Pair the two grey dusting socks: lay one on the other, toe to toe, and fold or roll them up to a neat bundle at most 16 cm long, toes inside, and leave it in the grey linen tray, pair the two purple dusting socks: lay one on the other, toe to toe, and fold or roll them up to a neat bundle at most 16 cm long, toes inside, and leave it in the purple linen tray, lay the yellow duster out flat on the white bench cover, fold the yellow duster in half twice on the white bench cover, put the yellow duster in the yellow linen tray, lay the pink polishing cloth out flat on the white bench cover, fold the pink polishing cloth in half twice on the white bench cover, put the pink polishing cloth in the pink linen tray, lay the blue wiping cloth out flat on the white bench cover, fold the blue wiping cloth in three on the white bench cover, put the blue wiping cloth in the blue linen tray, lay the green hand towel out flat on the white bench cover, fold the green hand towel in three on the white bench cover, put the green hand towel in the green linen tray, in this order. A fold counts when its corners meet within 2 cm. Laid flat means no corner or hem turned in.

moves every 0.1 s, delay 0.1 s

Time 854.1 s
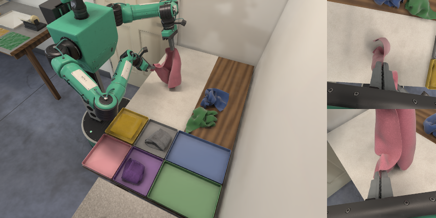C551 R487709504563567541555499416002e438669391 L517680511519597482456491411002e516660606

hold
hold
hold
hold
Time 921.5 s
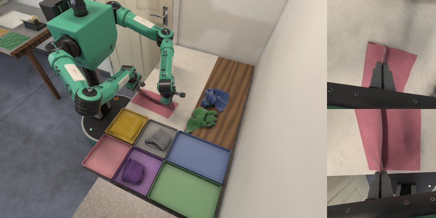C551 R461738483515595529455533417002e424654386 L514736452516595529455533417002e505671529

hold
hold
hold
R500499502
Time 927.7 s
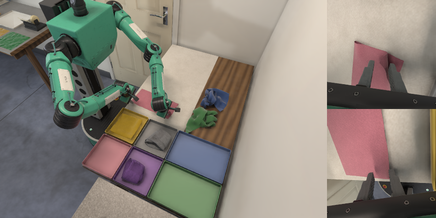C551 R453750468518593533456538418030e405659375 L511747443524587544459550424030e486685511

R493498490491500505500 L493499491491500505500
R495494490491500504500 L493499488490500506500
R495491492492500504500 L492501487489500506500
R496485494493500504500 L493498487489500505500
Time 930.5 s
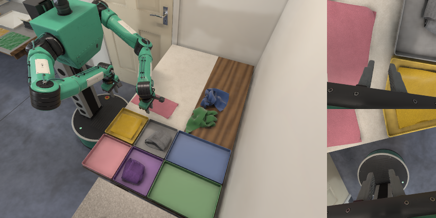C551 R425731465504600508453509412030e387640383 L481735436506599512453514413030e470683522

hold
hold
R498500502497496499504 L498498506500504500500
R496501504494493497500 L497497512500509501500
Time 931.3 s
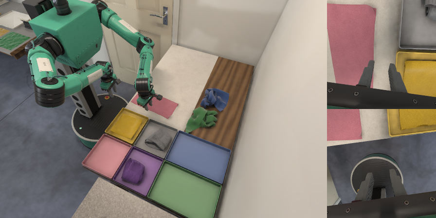C551 R424732466508600499464502407034e393639386 L480734441508599510440513421030e474685528

R499505505491489496500 L498497519500514502500
R500505506491489496505 L498498520500515502500
R501505506491488496500 L498499521500516502500
R502505506490487496500e524497520 L498499522499517502500
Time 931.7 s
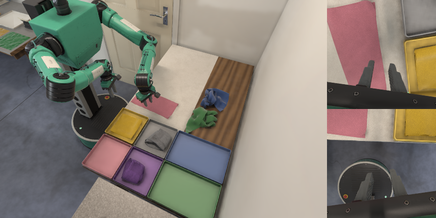C551 R423734467514598489479492402039e401639392 L480733448507599509425511435030e479686536

R503505505490487496500e525497522 L498499523499518502500e511500523
R503506506490487495500e524500522 L498500524500518502500e511499523
R503506505490487495500 L498501523500518501500
R503507505489486495500 L498503523500518502500
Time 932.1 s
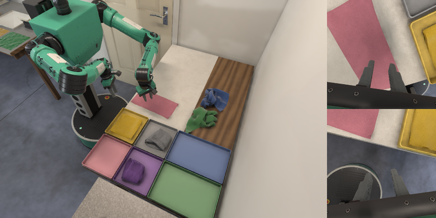C551 R425737470525594478499477403039e414639404 L479734459506600506409508459030e484687549

R505505506489486495500 L498503523500518502500
R505506507489486495505 L497505524500519502500
R505506507490486495500 L497505524499519502500
R505506506490486495500 L497506523499518502500
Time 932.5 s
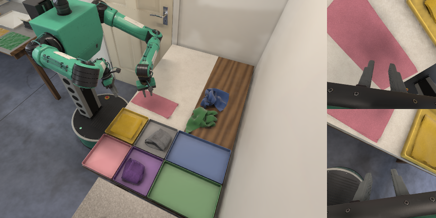C551 R427740471535589471514464408040e421640412 L478735467506600504402506481030e487688557

R505505506489486495500e519502529 L498507522500518502500
R505505505489486495500e518501530 L498508522500518502500
R506505506489486495500 L499508521500517502500
R505505506490487496500 L499509520500517502500
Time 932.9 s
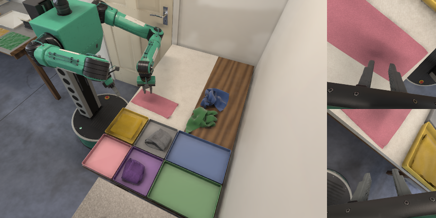C551 R429742474548581466529449419044e429641424 L478739476504600502400503508030e489689567

R505505506490487496500 L498510517500516502500
R505505505490487495504 L498510517499516501500
R505505506490487495500 L499510516499515501500
R505505506490488496500e508511520 L499509515500513501500
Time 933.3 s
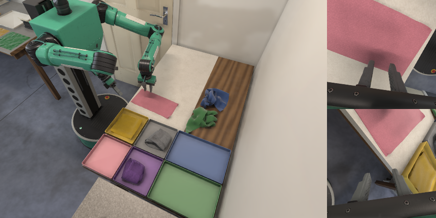C551 R432745476560572465540436434048e435644435 L477743484502600501405501531030e489690575

R505504506490488496500e507511517 L499509513500512501500
R504504505491488496500e505512512 L499509510500510501500
R504504505492488496500e503512508 L500509509500506501500
R505504504492489496500e500518497 L499509508e500503507
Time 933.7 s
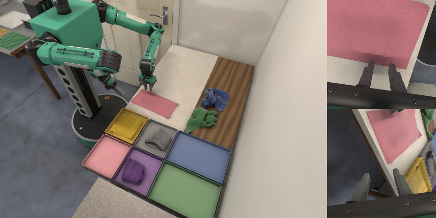C551 R434747478570564467546425452048e438649443 L477747489500600500412500547030e489690581

R505503504492490496500e497524486 L498510505
R505503504492490496505e494526480 L499511501
R504503504493490496500e493525482 L498513500
R503502503494491497500e493518484 L499510500
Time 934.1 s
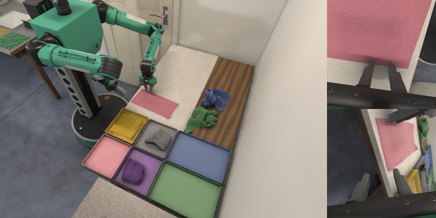C551 R437749480578556472548418468048e437658440 L477752491499600500413499549030e489692583

R501501502496495498500e495512490 L499506500
R500499501498498499505
R499500501500499500505
R500499500500500500497
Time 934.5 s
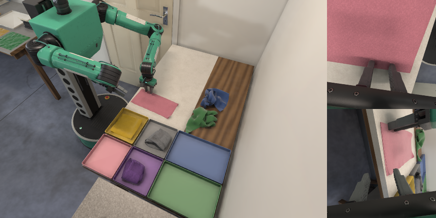C551 R438749481581552475548415478053e435664436 L477754491500600500413500549030e488693583

hold
hold
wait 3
R498500499
hold
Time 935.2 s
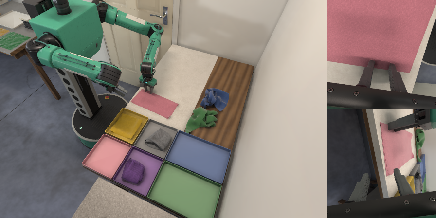C551 R438749481581552475548415478050e435664436 L477755491500600500413500549030e488693583

hold
hold
L497501502500499500500
L495501503
L493501505500499500500
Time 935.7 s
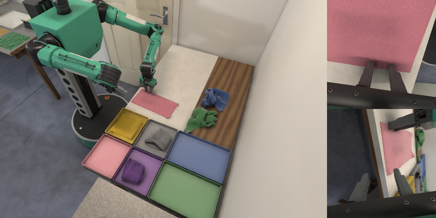C551 R438749481581552475548415478050e435664436 L477755491500600500413500549030e488693583

L491501506501498500500
L490501507501498500500
L489501507500498500500
L489501507500498500500
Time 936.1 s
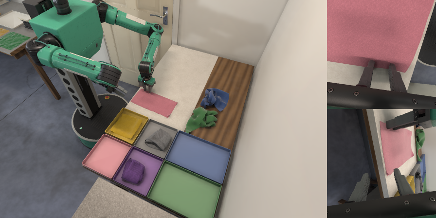C551 R438749481581552475548415478050e435664436 L475754493500600500412500547030e488694585

L490501507
L490501507501498500500
L491501507
L492501506500498500500
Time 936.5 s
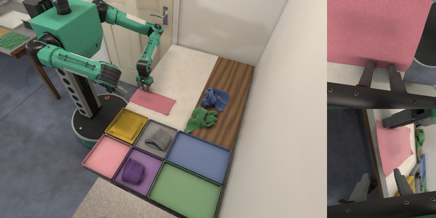C551 R438750481581552475548415478050e435664436 L471754496500600500410500544030e488695587

L493502505
hold
hold
hold
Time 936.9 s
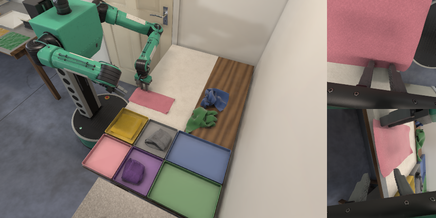C551 R438749481581552475548415478050e435664436 L469754497500600499409500543030e487695589

L496502503
L494502504
L493502504
L493501504
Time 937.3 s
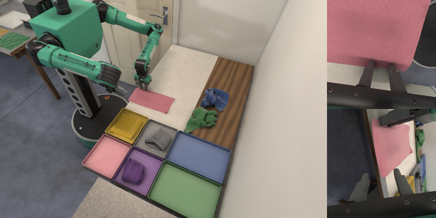C551 R438750481581552475548415478050e435664436 L468754498500600499410500543030e487695589

L494495503
L496488502500500500505
L496486501498500496500
L495489502496500493500
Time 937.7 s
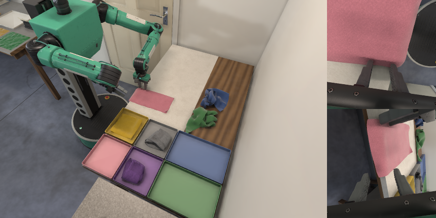C551 R438750481581552475548415478050e435664436 L467752499501600499409501543035e487695590

L493492502494501491500
L493493502494501489500
L491494503493501488500
L491494503493501488503
